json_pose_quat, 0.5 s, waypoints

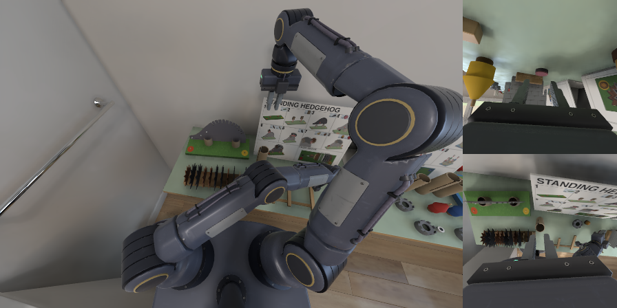R 503 -149 334, 0 0 -100, 0 -100 0, 16. L 341 -528 39, 12 -77 -62, 99 15 0, 42. Base. Head 0 54. Camera 45 -2 683, 58 0 -82, 0 -100 0
{"right": {"position": [0.503, -0.149, 0.334], "rotation": [0.000, 1.000, 0.001, 0.001], "gripper": 0.016}, "left": {"position": [0.341, -0.528, 0.039], "rotation": [0.330, 0.588, 0.682, -0.283], "gripper": 0.042}, "base": [0.000, 0.000, 0.000], "head": [-0.002, 0.951]}

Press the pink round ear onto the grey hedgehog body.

{"right": {"rotation": [0.002, 1.000, 0.003, 0.001]}, "left": {"position": [0.343, -0.534, 0.017]}, "base": [0.000, 0.000, 0.001], "head": [-0.003, 0.950]}
